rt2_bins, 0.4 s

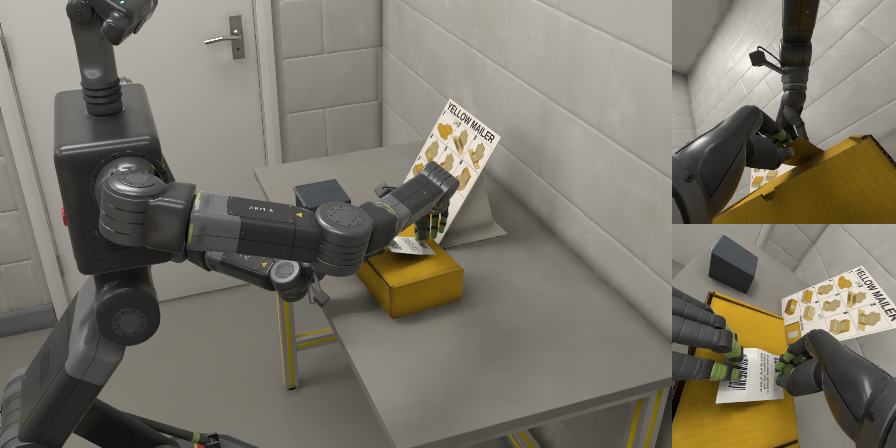R 597 -15 908, 1 5 -100, 33 94 5, 4, tips 15 37 124, 21 56 126, 4 56 125, -12 56 122, -28 58 109. L 514 -27 918, 95 10 -31, -31 -3 -95, 0, tips 15 -40 125, 22 -51 126, 4 -52 124, -12 -47 121, -28 -49 109. Base. Camera 24 -1335 1802, 24 82 -51, 96 -29 -3

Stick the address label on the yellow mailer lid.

0 127 128 122 127 126 128 246 128 128 128 128 128 128 128 128 128 128 128 128 128 128 128 128 128 128 128 128 128 255 128 128 128 128 128 128 128 128 128 128 128 128 128 128 128 128 128 128
